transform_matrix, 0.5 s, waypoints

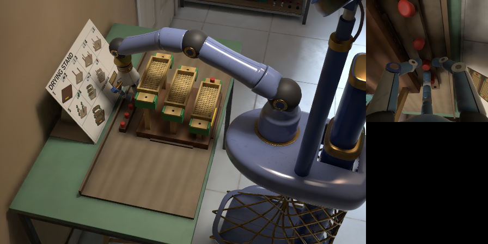R 649 -47 55, -13 -6 -99, 78 -62 -7, 26, tips 0 -21 147, 18 10 146, -18 11 147. Base. Camera -33 1188 1420, 24 -63 -74, -93 -36 0
matrix: 0.611 0.781 -0.129 0.649 0.782 -0.621 -0.056 -0.047 -0.124 -0.067 -0.990 0.055; gripper: 0.026; thumb: 0.000 -0.021 0.147; index: 0.018 0.010 0.146; middle: -0.018 0.011 0.147
base: 0.000 0.000 0.000

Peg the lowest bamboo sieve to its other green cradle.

gripper: 0.000; thumb: 0.000 -0.013 0.147; index: 0.011 0.006 0.146; middle: -0.010 0.006 0.147
